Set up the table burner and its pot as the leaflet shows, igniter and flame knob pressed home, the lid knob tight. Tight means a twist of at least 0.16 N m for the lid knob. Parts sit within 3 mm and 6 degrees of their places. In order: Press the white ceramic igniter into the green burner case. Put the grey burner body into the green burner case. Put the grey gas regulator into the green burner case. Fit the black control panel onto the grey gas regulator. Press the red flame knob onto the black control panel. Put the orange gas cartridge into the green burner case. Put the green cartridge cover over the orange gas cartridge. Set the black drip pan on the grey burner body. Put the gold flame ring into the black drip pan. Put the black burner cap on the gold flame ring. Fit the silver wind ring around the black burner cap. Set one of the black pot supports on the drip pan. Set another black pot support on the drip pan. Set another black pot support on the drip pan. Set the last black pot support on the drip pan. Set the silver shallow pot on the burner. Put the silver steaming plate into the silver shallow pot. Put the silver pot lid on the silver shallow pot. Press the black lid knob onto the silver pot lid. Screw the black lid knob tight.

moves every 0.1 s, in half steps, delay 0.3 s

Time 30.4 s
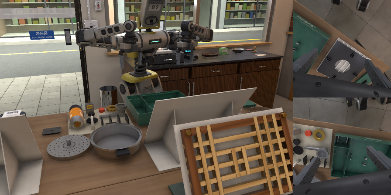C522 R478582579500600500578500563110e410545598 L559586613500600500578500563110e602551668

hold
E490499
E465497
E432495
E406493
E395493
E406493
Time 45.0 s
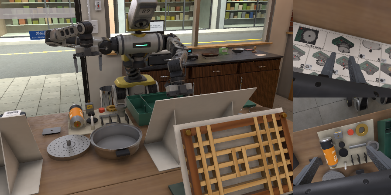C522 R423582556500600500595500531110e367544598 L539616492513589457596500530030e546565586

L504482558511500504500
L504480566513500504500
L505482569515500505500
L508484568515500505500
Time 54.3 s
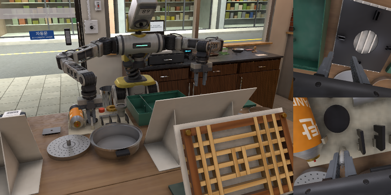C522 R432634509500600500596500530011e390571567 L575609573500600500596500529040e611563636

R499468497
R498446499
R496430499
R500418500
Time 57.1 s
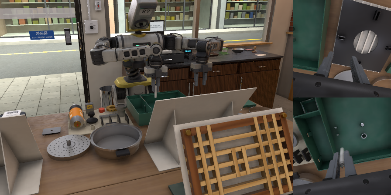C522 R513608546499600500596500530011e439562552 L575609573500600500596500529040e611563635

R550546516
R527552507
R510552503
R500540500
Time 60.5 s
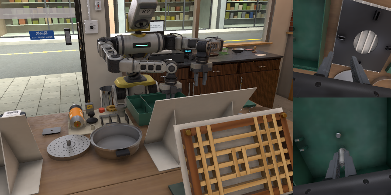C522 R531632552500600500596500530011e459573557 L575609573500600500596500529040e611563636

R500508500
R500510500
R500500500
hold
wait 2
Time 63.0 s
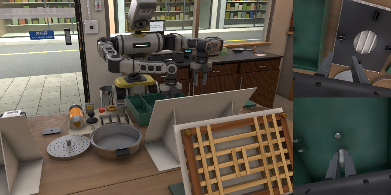C522 R531633552500600500596500530011e459573557 L575609574500600500596500529040e611563636

hold
R497500501
R497498501
R497496501
hold
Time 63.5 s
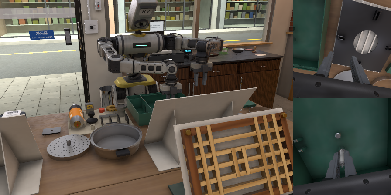C522 R531633552500600500596500530011e459573557 L575609573500600500596500529040e611563636

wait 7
R500500500500500500500
hold
hold
hold
R500500500500500500514
hold
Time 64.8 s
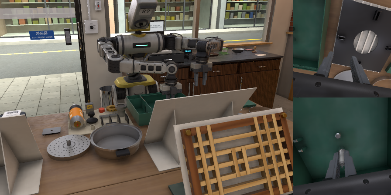C522 R531633552500600500596500530011e459573557 L575609573500600500596500529040e611563636

hold
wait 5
R500486500
R500468500
R498446499
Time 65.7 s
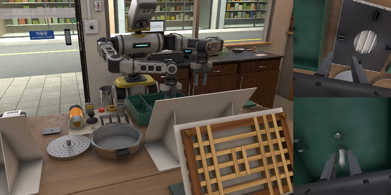C522 R531633552500600500596500530025e459573557 L575609573500600500596500529040e611563636

R492434498
R480436496
R466446495500500500540
R442468496500500500540
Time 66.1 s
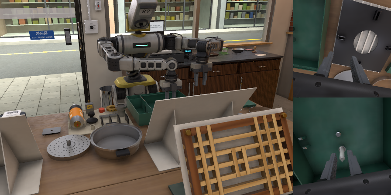C522 R531626552500600500595500530025e458570556 L575609573500600500596500529040e611563636

R422486494500500500531
R410498492
R409502490
R410502492
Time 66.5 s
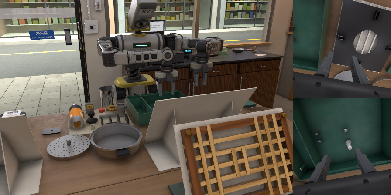C522 R525615551501600500596499530059e451564554 L575609573500600500596500529040e611563636

R409502494
R406502493
R404502492
R408502494
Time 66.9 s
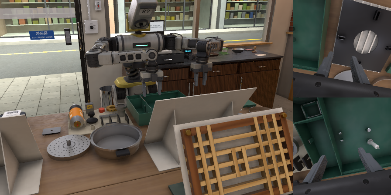C522 R506614549501600500596499530074e431565552 L575609573500600500596500529040e611563636

R410502492
R406504491
R408508492
R435514494
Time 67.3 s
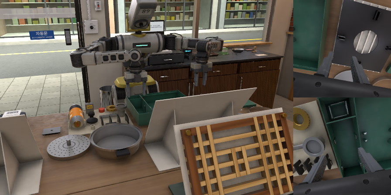C522 R485615548501600500596499530074e411565556 L575609573500600500596500529040e611563636

R468520496
R490524499
R496522499
R498512499
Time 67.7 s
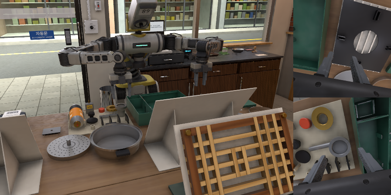C522 R465616546501600500596499529074e394566564 L575609573500600500596500529040e611563636

hold
hold
hold
R501506498
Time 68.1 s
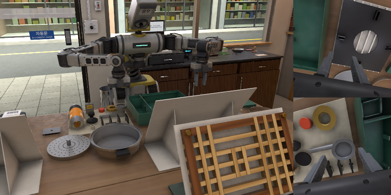C522 R463621546500600500596500530074e393567565 L575609573500600500596500529040e611563636

R503510497
R503512499
R503512499500498500500
R500512500
R500510500
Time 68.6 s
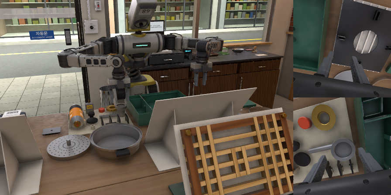C522 R463622545500600500596500530074e393568565 L575609573500600500596500529040e611563636

R500510500
R500510500
R500510500
R502510501499500502500
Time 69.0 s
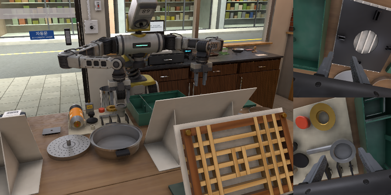C522 R463624545500600500595500530074e394569565 L575609573500600500596500529040e611563636

R502512501
R500512500
R500510500
R500510500
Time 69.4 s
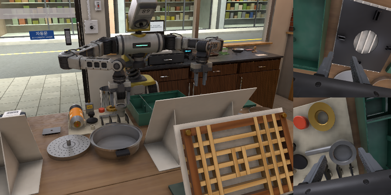C522 R464627545499600500595501530074e394570564 L575609573500600500596500529040e611563636

R500512500
R500512500
R500510500
R501510498
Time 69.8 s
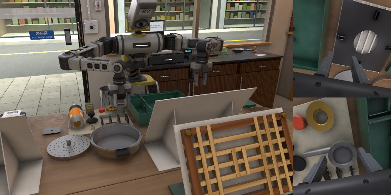C522 R463629545499600500595501530074e394570564 L575609573500600500596500529040e611563636

R501510498
R500506500
hold
hold
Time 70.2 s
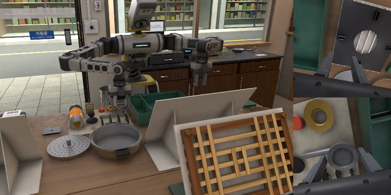C522 R464632545499600500595501530074e394571564 L575609573500600500596500529040e611563636

R500500500500500500492
hold
hold
R500500500500500500492
hold
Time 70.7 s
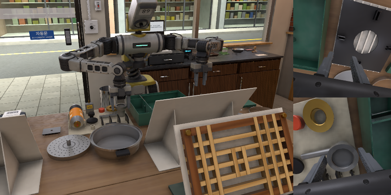C522 R464632545499600500595501530074e394572564 L575609573500600500596500529040e611563636

hold
hold
R500500500500500500492
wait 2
R500484500
R502466501
R503442499
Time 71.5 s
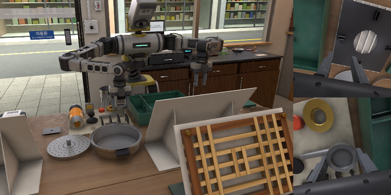C522 R464632545499600500595501530064e394572564 L575609573500600500596500529040e611563636

R504424501
R508416501
R516418501e517464487
R538440506
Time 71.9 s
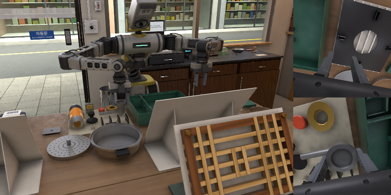C522 R464625545500600500595501530064e394569564 L575609573500600500596500529040e611563636

R558468514
R575490522
R582498526
R589502524
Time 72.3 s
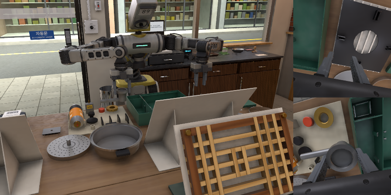C522 R468609546500600500595500530064e398563561 L575609573500600500596500529040e611563635

R592502521
R591502523
R591502525
R590502527
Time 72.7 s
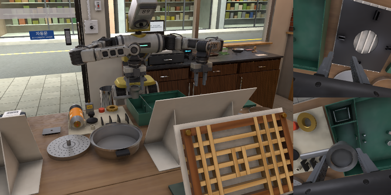C522 R486608551499600500595501530064e415562555 L575609573500600500596500529040e611563635

R591502529
R590500529
R582502526
R567516519
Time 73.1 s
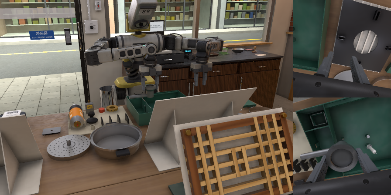C522 R506609556499600500595501530064e435562552 L575609573500600500596500529040e611563635

R550534514
R527548507
R512552502
R503542499
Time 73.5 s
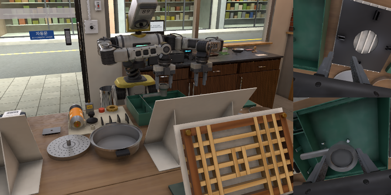C522 R524610562499600500595501530064e453563554 L575609573500600500596500529040e611563635

R501526498
R499512497
R498504499
hold
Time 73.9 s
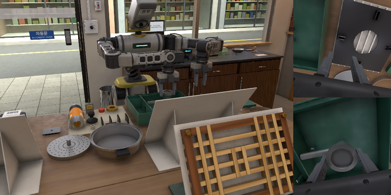C522 R528621563499600500595501531064e456568555 L575609573500600500596500529040e611563635

R500498500
hold
R501500498
R501504498
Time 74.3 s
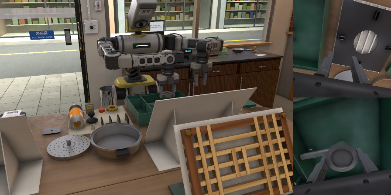C522 R527622562499600500595501530064e456569555 L575609573500600500596500529040e611563635

R501508498
R501508496501500498500
R501508496
R499508497
R500508500
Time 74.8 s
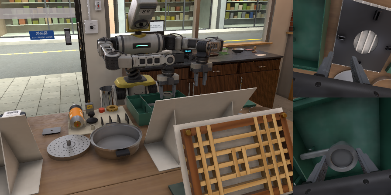C522 R528623562499600500595501530064e456569556 L575609573500600500596500529040e611563636

R500508500
R499508502
R498506499
R498506499
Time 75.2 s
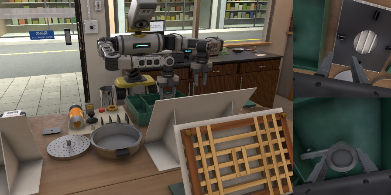C522 R528625561500600500595500530064e456570555 L575609573500600500596500529040e611563636

R500508500
R500508500
R502508501
R500508500502500501500
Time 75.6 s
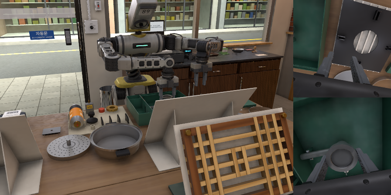C522 R527627561500600500595500531064e455571556 L575609573500600500596500529040e611563636

R500506500
R500506500
R502506501
R501508503
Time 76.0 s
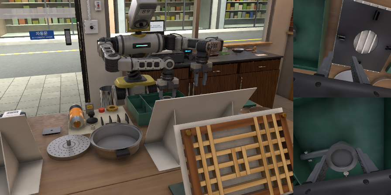C522 R528629561500600500595500531064e456572556 L575609573500600500596500529040e611563635

R499508502
R499506502
R499506502
R501508503
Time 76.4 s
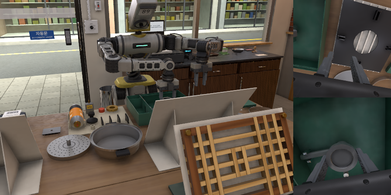C522 R528630561500600500595500531064e456573556 L575609573500600500596500529040e611563635

R500500500500500500500
hold
hold
hold
hold
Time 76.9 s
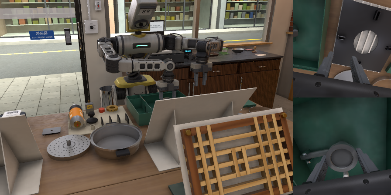C522 R528631561499600500595501531064e456573556 L575609573500600500596500529040e611563635

hold
R499500502501500498514
R501500503501500498513
hold
R500500500
hold
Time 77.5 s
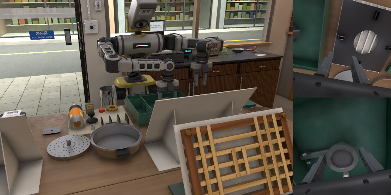C522 R528631562500600500595500531078e456573556 L575609573500600500596500529040e611563636

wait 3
R501486498
R503468499
R500448500
R494436500
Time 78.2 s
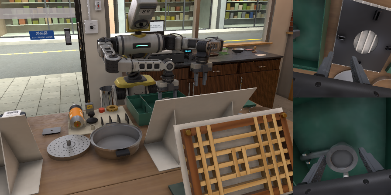C522 R528631562500600500595500531077e456573556 L575609573500600500596500529040e611563635

R482438498
R469446498
R447464496
R428482494
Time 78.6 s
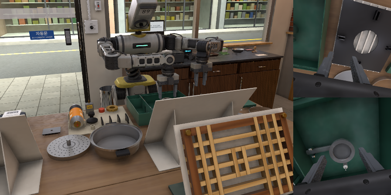C522 R527621561500600500595500531077e455568555 L575609573500600500596500529040e611563636

R420494493
R418500495
R415502498
R414500500500500500492
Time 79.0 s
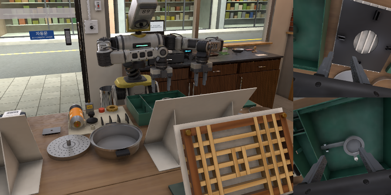C522 R516613561501600500595499531077e445564553 L575609573500600500596500529040e611563636

R415500498
R416504494502500501492
R417504497
R416500498499500502495
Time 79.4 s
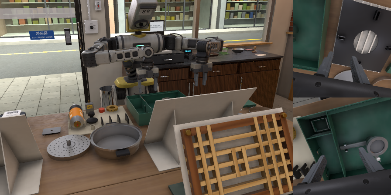C522 R498613560501600500595499531069e426565552 L575609573500600500596500529040e611563636

R415500498499500502500
R411500495
R411500497
R411500501
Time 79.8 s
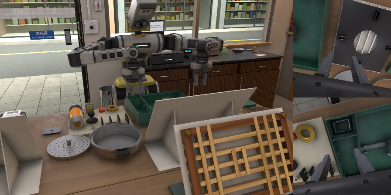C522 R482613559501600500595499531056e407565557 L575609573500600500596500529040e611563636

R410500500
R408502498
R413502495
R416502492
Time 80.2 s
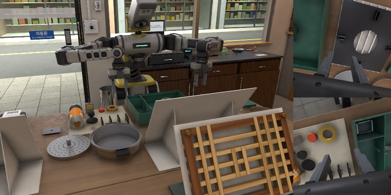C522 R460613559501600500595499531056e388565568 L575609573500600500596500529040e611563636

R415502490
R413504489
R412506493
R418512495
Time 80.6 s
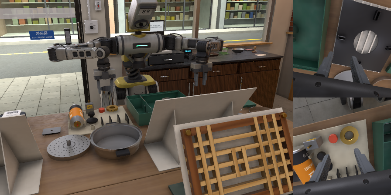C522 R441613558501600500595499531056e373563584 L575609573500600500596500529040e611563636

R444520499
R473528500
R492526499
R499522502
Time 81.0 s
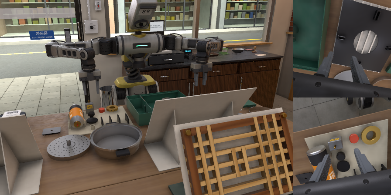C522 R422615556501600500595499531056e365561601 L575609573500600500596500529040e611563636

R501512503
hold
hold
hold
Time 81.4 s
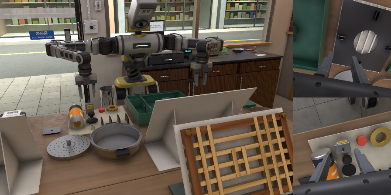C522 R418620556501600500595499531056e364560603 L575609573500600500596500529040e611563636

R501502498
R503506499
R502510501
R502512501
R503512499
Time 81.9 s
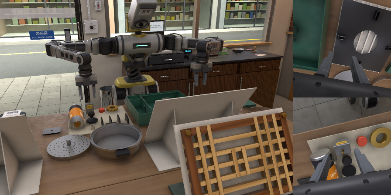C522 R418621556500600500595500531056e364560603 L575609573500600500596500529040e611563635

R501510498
R500510500
R500510500
R500510500500502500500
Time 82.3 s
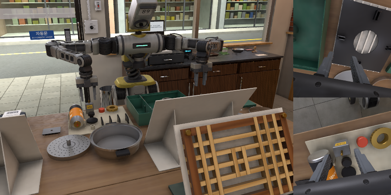C522 R419623556500600500595500531056e364561602 L575609573500600500596500529040e611563635

R500510500
R500510500
R500510500
R500512500
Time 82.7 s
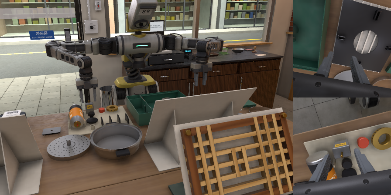C522 R419626556500600500595499530056e364561602 L575609573500600500596500529040e611563635

R500512500
R498512499
R498512499
R499512502
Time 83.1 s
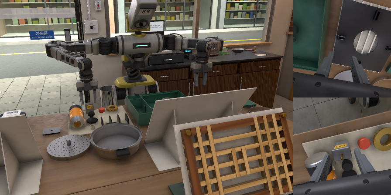C522 R419628556500600500595499530056e364561602 L575609573500600500596500529040e611563635

R499510502
R500510500
R500512500
R500514500
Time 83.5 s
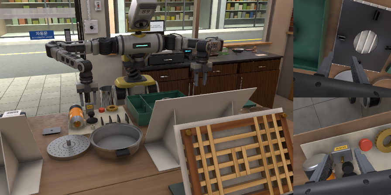C522 R419631556500600500595499530056e364561602 L575609573500600500596500529040e611563635

R500510500
hold
hold
R501500498500500500492
